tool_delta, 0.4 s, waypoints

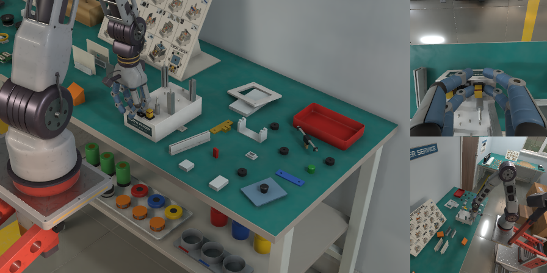R -184 1023 1510, 0 100 0, -75 0 66, 16, tips 18 -17 147, 18 15 146, -18 17 147, -18 -14 145. Base. Camera 1100, 1 59 80, 100 -2 0

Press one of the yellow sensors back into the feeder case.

R500500497500501500503t500499500i500502500m500501500r500491503 B500500500
